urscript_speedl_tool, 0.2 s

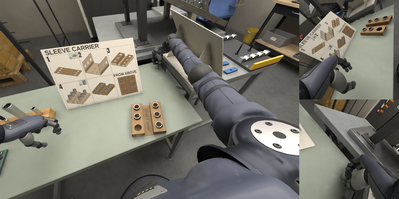R 50 496 741, 0 100 0, -62 0 78, 25, tips 15 27 124, 24 67 126, 6 68 125, -10 41 66, -22 39 59. L -362 423 169, 0 100 0, -37 0 -93, 36, tips 15 -21 124, 24 -72 125, 6 -72 125, -10 -40 66, -21 -39 60. Base. Camera 534, 0 77 64, 100 0 0

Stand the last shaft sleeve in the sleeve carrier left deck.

speedl(in_tool([0.000, 0.000, 0.000, 0.00, 0.00, 0.00]), a=5) # right
rq_move(227) # right
set_thumb([0.000, -0.017, 0.001]) # right
set_index([-0.001, 0.027, -0.001]) # right
set_middle([0.000, 0.027, -0.001]) # right
set_ring([0.000, 0.000, 0.000]) # right
set_little([0.000, 0.000, 0.000]) # right
speedl(in_tool([0.000, 0.000, 0.000, 0.00, 0.00, 0.00]), a=5) # left
rq_move(159) # left
set_thumb([0.000, 0.000, 0.000]) # left
set_index([0.000, 0.000, 0.000]) # left
set_middle([0.000, 0.000, 0.000]) # left
set_ring([0.000, 0.000, 0.000]) # left
set_little([0.000, 0.000, 0.000]) # left
set_base([0.000, 0.000, 0.00])
